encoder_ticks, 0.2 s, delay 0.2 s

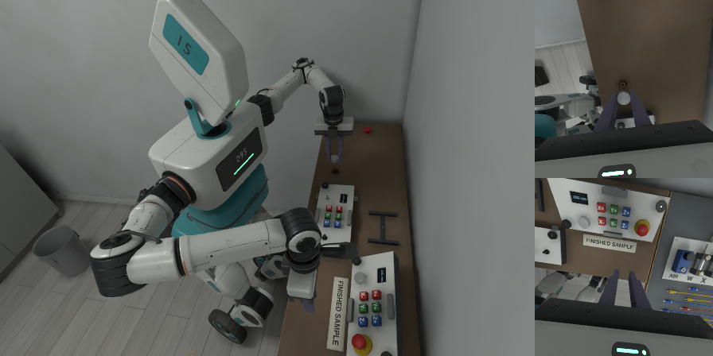R joints 128 41 -121 97 -63 84 28, 468 -230 169, 0 0 -100, 32 -95 0, 23. L joints 93 91 -83 139 -83 97 -24, 277 345 89, 0 1 -100, 95 31 0, 29. Torso joints 248. Base. Camera 664 -516 868, -48 57 -67, 84 53 -16
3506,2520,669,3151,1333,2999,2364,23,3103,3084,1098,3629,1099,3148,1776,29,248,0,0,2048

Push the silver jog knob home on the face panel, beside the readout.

3508,2520,670,3150,1335,3000,2363,23,3109,2786,1081,3608,1101,3122,2052,18,246,0,0,2048
